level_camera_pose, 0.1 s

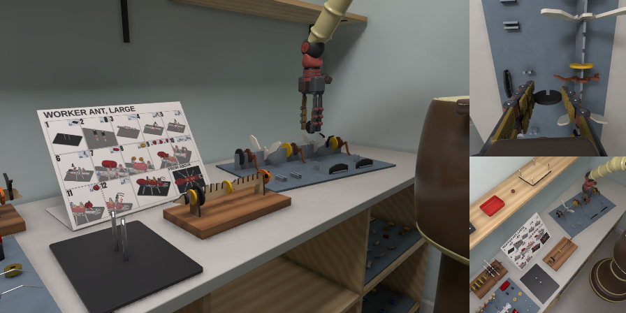R 281 173 1266, 1 100 0, -53 0 85, 48. Base. Camera 338, 0 23 97, 100 0 0
R570543566501600500447500585048 B500500500

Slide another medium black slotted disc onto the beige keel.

R565543555500600500447500585044
